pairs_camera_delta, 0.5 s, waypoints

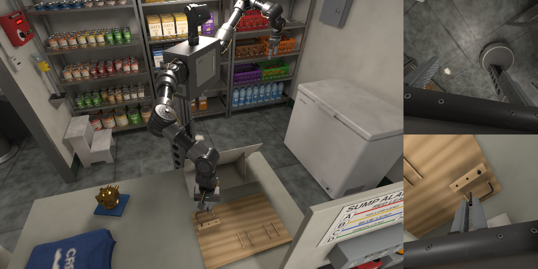R 27 328 970, 4 78 63, -100 -1 7, 9. L 510 -570 1533, 3 78 63, -54 55 -64, 110. Base. Camera 1023, -4 -78 -63

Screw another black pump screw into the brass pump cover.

R: position x=-4 y=-23 z=+6 rotation rx=-0.5 ry=-17.3 rz=-13.8 grip=-9 | L: position x=+0 y=+0 z=+0
